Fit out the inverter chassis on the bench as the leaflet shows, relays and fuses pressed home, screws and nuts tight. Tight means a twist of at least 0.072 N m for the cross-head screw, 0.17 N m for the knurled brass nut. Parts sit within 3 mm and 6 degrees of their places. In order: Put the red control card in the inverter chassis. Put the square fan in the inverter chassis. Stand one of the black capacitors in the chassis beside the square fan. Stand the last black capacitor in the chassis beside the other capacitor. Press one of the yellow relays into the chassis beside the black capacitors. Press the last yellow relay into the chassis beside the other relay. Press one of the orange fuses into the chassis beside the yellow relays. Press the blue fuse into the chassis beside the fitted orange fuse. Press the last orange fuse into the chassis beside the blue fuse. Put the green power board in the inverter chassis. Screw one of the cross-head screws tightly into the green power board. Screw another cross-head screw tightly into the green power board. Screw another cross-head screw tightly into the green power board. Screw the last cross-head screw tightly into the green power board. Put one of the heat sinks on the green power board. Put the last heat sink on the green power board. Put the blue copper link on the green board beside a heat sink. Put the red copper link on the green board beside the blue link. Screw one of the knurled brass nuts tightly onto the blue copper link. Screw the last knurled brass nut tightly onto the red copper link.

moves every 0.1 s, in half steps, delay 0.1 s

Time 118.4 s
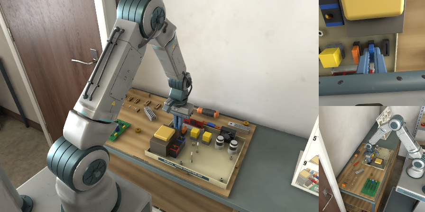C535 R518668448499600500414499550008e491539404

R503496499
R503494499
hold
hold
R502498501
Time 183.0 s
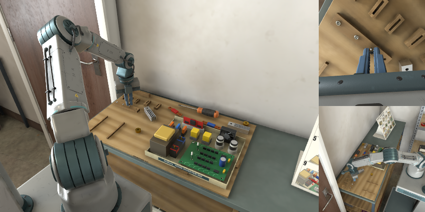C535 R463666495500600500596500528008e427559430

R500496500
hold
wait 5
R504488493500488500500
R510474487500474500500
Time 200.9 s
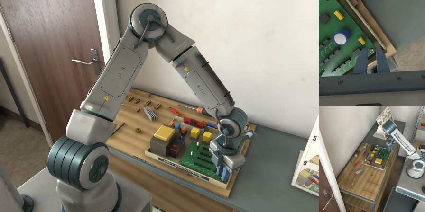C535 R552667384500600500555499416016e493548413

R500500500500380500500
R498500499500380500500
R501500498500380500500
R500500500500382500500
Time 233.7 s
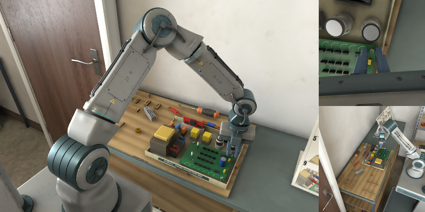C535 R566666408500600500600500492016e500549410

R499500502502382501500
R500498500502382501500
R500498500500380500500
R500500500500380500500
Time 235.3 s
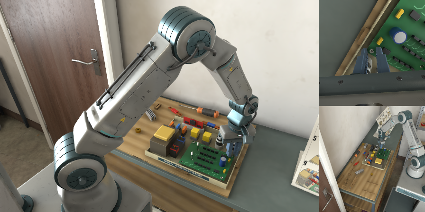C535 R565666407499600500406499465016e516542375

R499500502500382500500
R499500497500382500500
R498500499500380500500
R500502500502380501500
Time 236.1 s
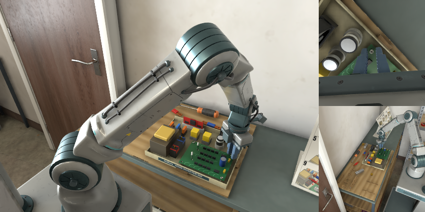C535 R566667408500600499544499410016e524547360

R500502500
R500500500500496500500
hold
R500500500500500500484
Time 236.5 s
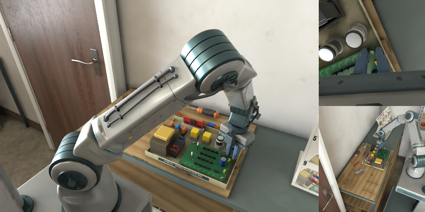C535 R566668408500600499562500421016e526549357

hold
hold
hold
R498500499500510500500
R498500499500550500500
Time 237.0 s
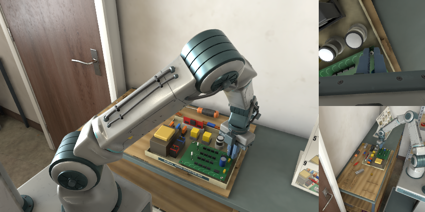C535 R566668408500600500562500421008e526549357

R498500499500594500500
R498500499497616501500
R498500499497620501500
R498500499500620500500
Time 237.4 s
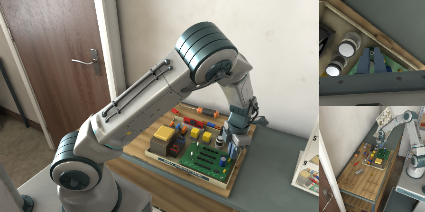C535 R566668407500600500508500400008e523546363

R498500499500620500500
R498500499497620501500
R498500499497618501500
R498500499500618500500
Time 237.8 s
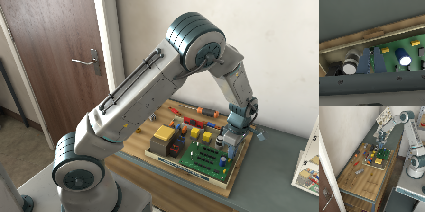C535 R566668407499600500427500432008e519544372

R497500501500620500500
R497500501499620502500
R498500499499620502500
R498500499497618501500
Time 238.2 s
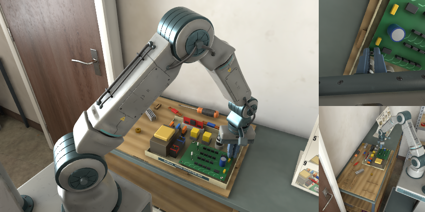C535 R565668407499600500401499514008e515543380

R498500499497618501500
R498498499500620500500
R498498499500620500500
R498498499500618500500e477508549
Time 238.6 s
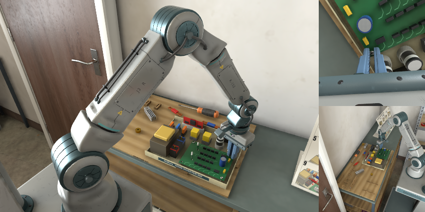C535 R565668408500600500449499586008e510543389

R498498499497618501500
R498498499497620501500
R498498499500620500500
R498500499500618500500
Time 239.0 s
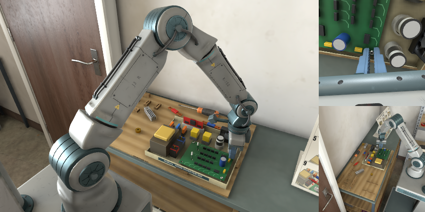C535 R565668408500600500535500594008e506545399

R498500499498618499500
R498500499497620501500
R498500499499620502500
R498500499500618500500
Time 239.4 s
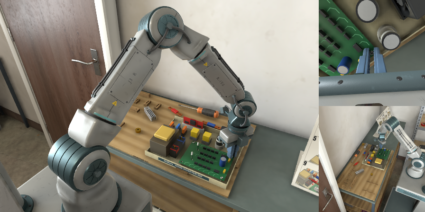C535 R566668408500600500595500532008e501549407

R498498499498618499500
R498498499498620499500
R498498499498620499500
R498498499500620500500
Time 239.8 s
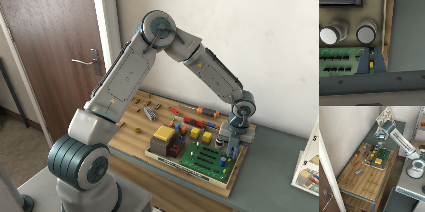C535 R566668408500600500584500446008e497554416

R498498499499610502500
R498498499499570502500
hold
hold
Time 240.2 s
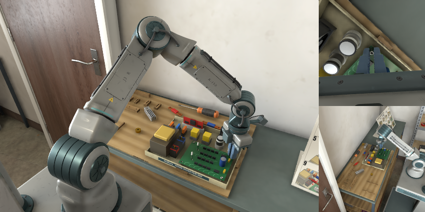C535 R566668408500600500525500403008e495559422

hold
R497498501500500500514
R497498501500500500509
hold
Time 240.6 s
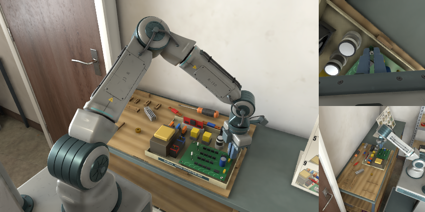C535 R566668408500600500524500403009e494559422

hold
R501498498500474500500
R501492498500426500500
R501490498500392500500
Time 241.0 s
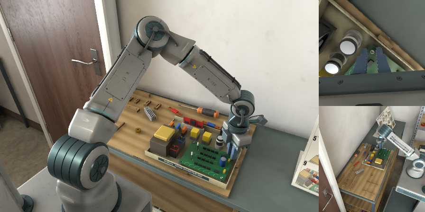C535 R566668408500600499531500405016e494558421

R500494500500382500500
R500498500500380500500
R500498500502380501500
R500498500502380501500
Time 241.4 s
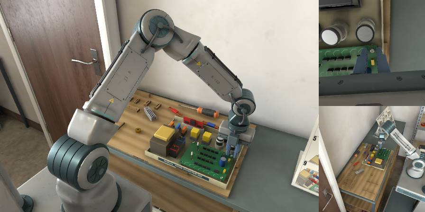C535 R566667408500600499592499460016e498552414

R500500500500380500500e516482465
R500500500500382500500
R498500499500382500500
R500498500502380501500
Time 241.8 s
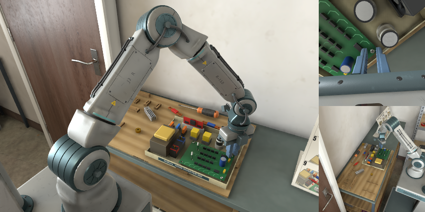C535 R565667408500600500589500546016e501547405

R500500500499380502500
R500500500500382500500
R500500500502382501500
R500498500502380501500
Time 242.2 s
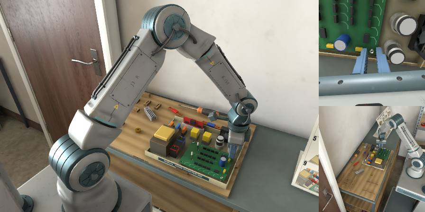C535 R565667408500600500519500598016e506544396

R500500500500380500500
R500500500500382500500
R500500500500382500500
R500500500500380500500
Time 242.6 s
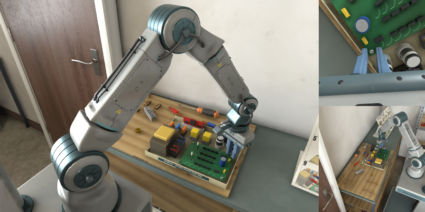C535 R565666408499600500436500577016e510542388

R500500500500380500500
R501500498502382501500
R501500498502382501500
R500500500500380500500
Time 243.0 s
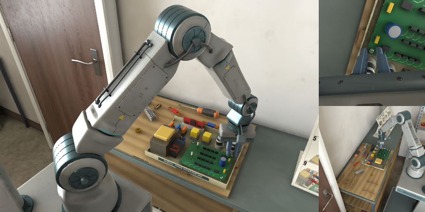C535 R565666407499600500400499498016e514542379

R499500502500380500500
R500500500500382500500
R501500498500382500500
R498500499500382500500e518508467
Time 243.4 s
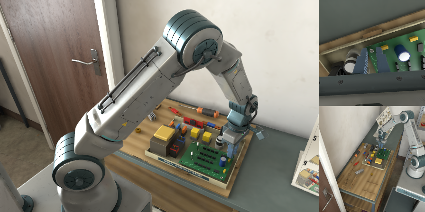C535 R566666407499600499439499421016e519543370

R499502502502380501500
R499506502502380501500
R501510498500382500500
R500508500500408500500
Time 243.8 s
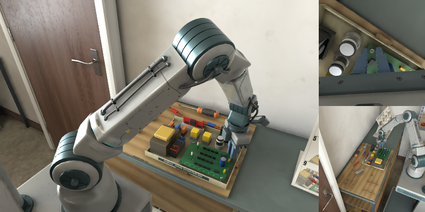C535 R566667408500600499524499403016e523546362

R499504502500454500500
hold
R500500500
hold
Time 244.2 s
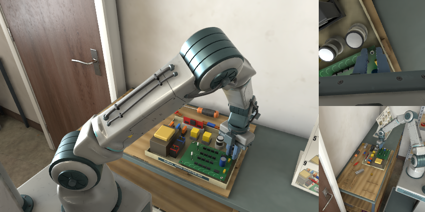C535 R566668408500600499562499421016e525548359

R500500500502502501484
R500500500
R500500500500500500500
hold
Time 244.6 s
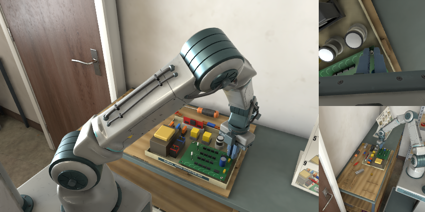C535 R566668408500600500561500421008e526549358

R500500500500526500500
R500502500500574500500
R500502500500608500500
R500500500498618499500
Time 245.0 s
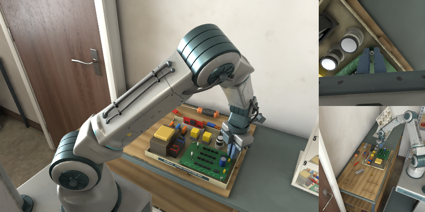C535 R566668408500600500530500405008e524547360

R500500500497620501500
R500500500500620500500
R500500500500618500500
R500500500498618499500
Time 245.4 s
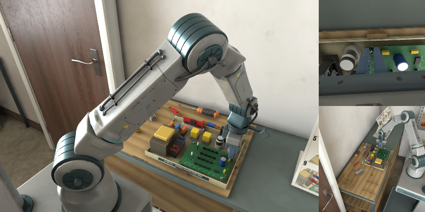C535 R566668407500600500444500417008e520544369

R500502500497620501500
R500502500499620502500
R500502500500618500500
R500502500498618499500
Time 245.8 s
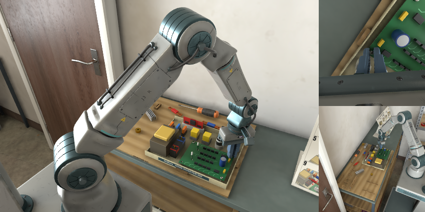C535 R565668407499600500400499492008e516543378

R500500500498620499500
R498500499500620500500
R498500499500618500500
R498500499499618502500e476508546
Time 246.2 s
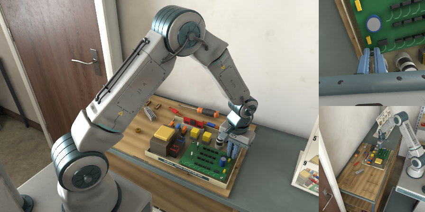C535 R565668408500600500431500572008e512543386

R498500499499620502500
R498500499498620499500
R498500499498618499500
R498500499500618500500
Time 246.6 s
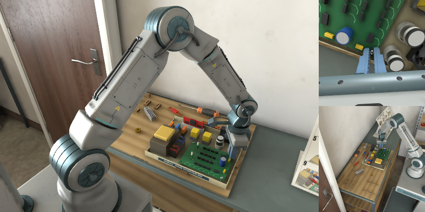C535 R565668408500600500513500599008e507545396

R498500499500620500500
R498500499500620500500
R498500499499618502500
R498500499499618502500
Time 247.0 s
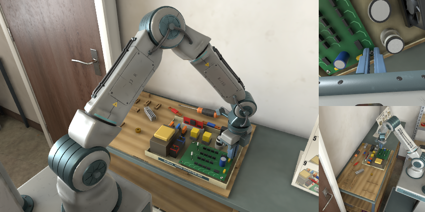C535 R566668408500600500586500552008e503547404

R498500499498620499500
R498500499498620499500
R498500499498618499500
R500500500500618500500
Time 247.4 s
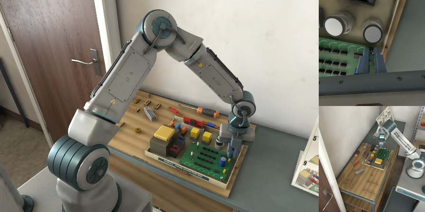C535 R566668408500600500594500466008e499552413

R498500499500620500500
R498500499499620502500
R498500499499592502500
R498500499498544499500
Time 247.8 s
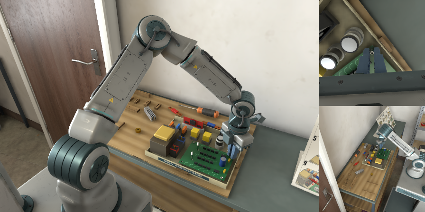C535 R566668408499600500534500406008e495558420

R500500500498512499500
hold
hold
R500500500500498500514
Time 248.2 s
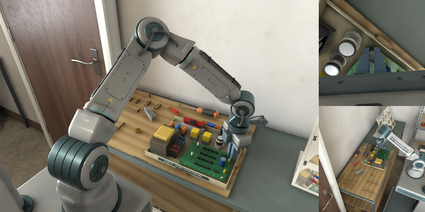C535 R566668408500600499524499403008e494560422

R500500500500500500508
R498500499500500500500
hold
R500496500500472500500
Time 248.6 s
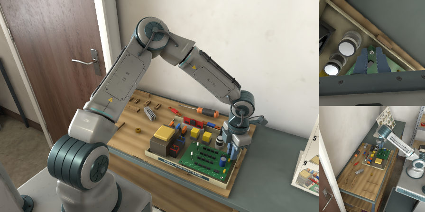C535 R566668407500600499524499403016e494560422

R500490500500426500500e506480483
R500488500500394500500
R500492500500382500500
R500498500502380501500
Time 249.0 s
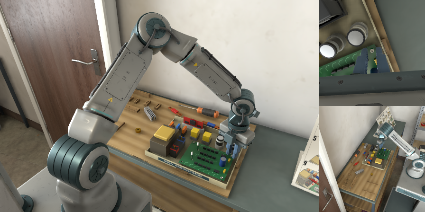C535 R566667408500600499573499432016e495556419

R502500501502380501500
R502498501500380500500
R500498500500380500500
R498500499500380500500
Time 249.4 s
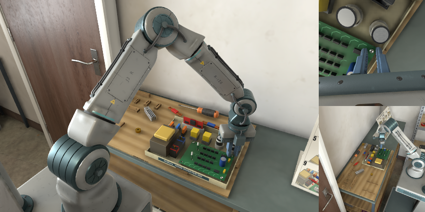C535 R566666409500600500599500515016e499550410

R499500497500382500500
R500500500500382500500
R500500500499380502500
R500500500501380503500
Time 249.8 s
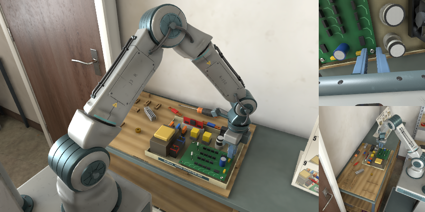C535 R565667408500600500551500586016e503545401

R498500499502382501500
R500500500500382500500
R500498500500380500500
R500500500502380501500
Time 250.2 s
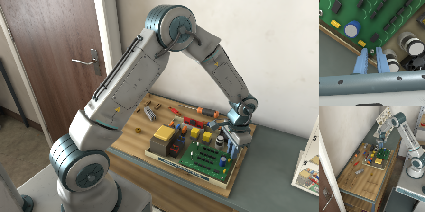C535 R565666408500600500464500593016e508543392

R500500500502382501500
R500500500500382500500
R500500500500380500500e514500469
R500500500500380500500
